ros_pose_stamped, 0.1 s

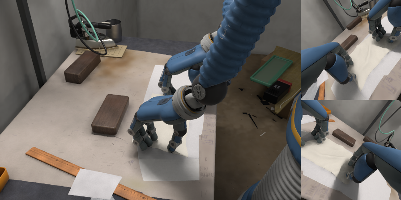R 602 -20 827, 2 2 -100, 100 0 2, 32, tips 27 46 198, 37 104 200, 7 104 199, -22 105 194. L 631 220 827, 0 -3 -100, -93 38 -1, 46, tips 26 -39 198, 37 -110 200, 7 -111 200, -22 -112 193. Camera 532 898 1497, 16 -79 -60, -98 -19 0
right_pose: {position: {x: 0.6021, y: -0.0205, z: 0.8266}, orientation: {x: -0.707, y: -0.707, z: -0.014, w: 0.002}}
right_gripper: {position: 0.0321}
right_thumb: {thumb_x: 0.0266, thumb_y: 0.0462, thumb_z: 0.1977}
right_index: {index_x: 0.0370, index_y: 0.1043, index_z: 0.1996}
right_middle: {middle_x: 0.0070, middle_y: 0.1040, middle_z: 0.1995}
right_ring: {ring_x: -0.0224, ring_y: 0.1047, ring_z: 0.1940}
left_pose: {position: {x: 0.6315, y: 0.2198, z: 0.8271}, orientation: {x: 0.559, y: -0.829, z: 0.011, w: 0.008}}
left_gripper: {position: 0.0458}
left_thumb: {thumb_x: 0.0262, thumb_y: -0.0389, thumb_z: 0.1981}
left_index: {index_x: 0.0370, index_y: -0.1103, index_z: 0.2000}
left_middle: {middle_x: 0.0073, middle_y: -0.1109, middle_z: 0.1997}
left_ring: {ring_x: -0.0216, ring_y: -0.1119, ring_z: 0.1935}

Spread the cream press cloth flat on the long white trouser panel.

right_pose: {position: {x: 0.5923, y: -0.0207, z: 0.8251}, orientation: {x: -0.707, y: -0.707, z: -0.014, w: 0.003}}
right_gripper: {position: 0.0646}
right_thumb: {thumb_x: 0.0266, thumb_y: 0.0242, thumb_z: 0.1978}
right_index: {index_x: 0.0370, index_y: 0.1213, index_z: 0.1996}
right_middle: {middle_x: 0.0070, middle_y: 0.1230, middle_z: 0.1995}
right_ring: {ring_x: -0.0214, ring_y: 0.1187, ring_z: 0.1940}
left_pose: {position: {x: 0.6278, y: 0.2208, z: 0.8253}, orientation: {x: 0.559, y: -0.829, z: 0.012, w: 0.004}}
left_gripper: {position: 0.0671}
left_thumb: {thumb_x: 0.0271, thumb_y: -0.0259, thumb_z: 0.1981}
left_index: {index_x: 0.0370, index_y: -0.1203, index_z: 0.2000}
left_middle: {middle_x: 0.0073, middle_y: -0.1229, middle_z: 0.1997}
left_ring: {ring_x: -0.0216, ring_y: -0.1219, ring_z: 0.1935}
